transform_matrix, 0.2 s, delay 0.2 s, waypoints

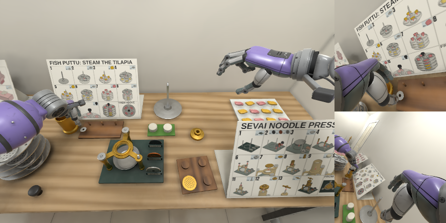R 449 -183 362, 32 38 -87, 56 66 50, 60, tips 15 10 124, 24 85 125, 7 85 125, -10 40 66. L 521 398 101, 1 -1 -100, -87 -50 0, 41, tips 15 -19 125, 23 -75 125, 6 -75 125, -10 -40 66. Base. Head 0 48. Camera 99 0 620, 67 0 -74, 0 -100 0
right matrix: -0.763 0.560 0.323 0.449 0.646 0.660 0.384 -0.183 0.002 0.501 -0.865 0.362; gripper: 0.060; thumb: 0.015 0.010 0.124; index: 0.024 0.085 0.125; middle: 0.007 0.085 0.125; ring: -0.010 0.040 0.066
left matrix: 0.496 -0.868 0.007 0.521 -0.868 -0.496 -0.006 0.398 0.008 -0.003 -1.000 0.101; gripper: 0.041; thumb: 0.015 -0.019 0.125; index: 0.023 -0.075 0.125; middle: 0.006 -0.075 0.125; ring: -0.010 -0.040 0.066
base: 0.000 0.000 0.000
head: -0.001 0.838

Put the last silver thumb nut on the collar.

right matrix: -0.763 0.560 0.322 0.449 0.646 0.659 0.384 -0.183 0.003 0.501 -0.865 0.362; gripper: 0.059; ring: -0.010 0.041 0.065
left matrix: 0.489 -0.872 0.005 0.519 -0.872 -0.489 -0.003 0.402 0.005 -0.003 -1.000 0.076; index: 0.023 -0.074 0.125
head: -0.001 0.824
